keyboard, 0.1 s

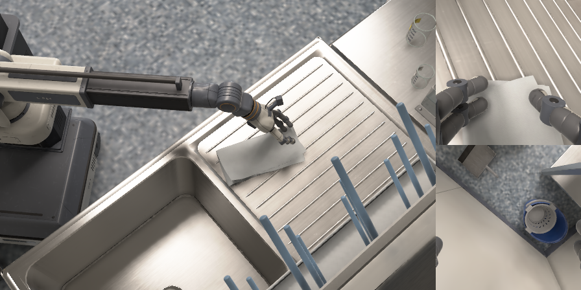R -846 1395 255, 0 100 0, 100 0 -9, 126, tips 0 -75 146, 12 74 147, -12 74 147. L 201 1479 710, 72 69 -11, 16 -31 -94, 40, tips 0 29 146, 12 -28 147, -12 -28 147. Camera 2418, 0 91 41, 100 0 0

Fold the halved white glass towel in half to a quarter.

L> s2
